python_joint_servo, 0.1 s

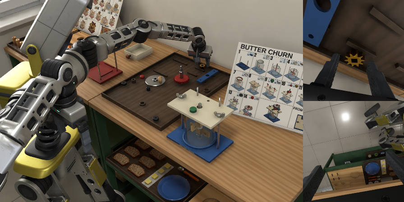R joints 117 57 -70 130 -49 110 -162, 250 -198 332, 0 0 -100, -91 41 0, 110. L joints 86 71 -118 36 97 -55 55, 368 766 43, 3 39 -92, -100 8 0, 49. Torso joints 439. Base. Camera 756 -806 970, -33 75 -58, 93 35 -7
right.servo_j([2.044, 0.992, -1.229, 2.277, -0.855, 1.919, -2.830])
right.gripper.move(0.110)
left.servo_j([1.493, 1.246, -2.066, 0.637, 1.688, -0.965, 0.961])
left.gripper.move(0.049)
torso.move(0.439)
base.move(0.000, 0.000, 0.000)

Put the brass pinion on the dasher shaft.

left.servo_j([1.477, 1.240, -2.062, 0.627, 1.698, -0.958, 0.958])
left.gripper.move(0.045)
